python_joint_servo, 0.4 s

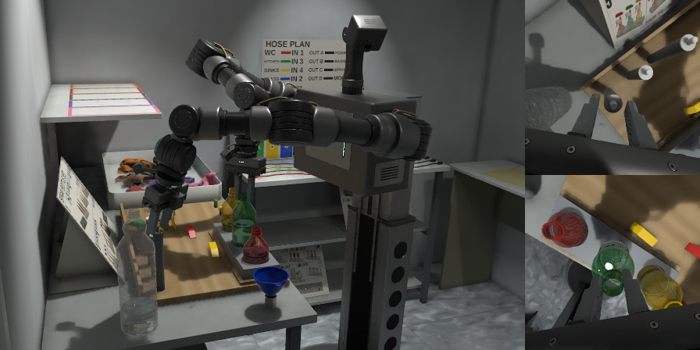R joints 119 6 -107 124 -62 12 -5, 399 -43 205, 6 4 -100, 54 -84 0, 27. L joints 102 2 -108 50 -66 24 82, 692 37 198, 14 -28 -95, -89 -46 0, 35. Torso joints 741. Base. Camera 1110 1188 695, -51 -81 -29, -85 53 2
right.servo_j([2.074, 0.110, -1.874, 2.159, -1.085, 0.214, -0.094])
right.gripper.move(0.027)
left.servo_j([1.777, 0.027, -1.876, 0.867, -1.143, 0.415, 1.431])
left.gripper.move(0.035)
torso.move(0.741)
base.move(0.000, 0.000, 0.000)

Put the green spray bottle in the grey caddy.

right.servo_j([2.063, 0.108, -1.880, 2.158, -1.084, 0.201, -0.095])
right.gripper.move(0.021)
left.servo_j([1.777, 0.028, -1.876, 0.869, -1.144, 0.414, 1.432])
